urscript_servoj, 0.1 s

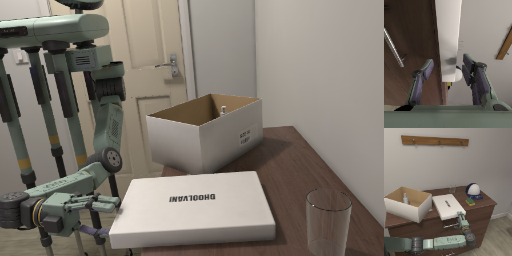R joints 81 52 34 57 62 -101 12, 385 -684 858, 98 -17 -7, 6 -1 100, 64. Torso joints 605. Camera 618 -1272 1255, -5 95 -32, 100 3 -9
servoj([1.4222, 0.9079, 0.5847, 1.0023, 1.0842, -1.7614, 0.2155])
rq_move(120)
set_torso([0.605])

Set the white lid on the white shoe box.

servoj([1.4170, 0.9090, 0.5832, 1.0007, 1.0813, -1.7534, 0.2163])
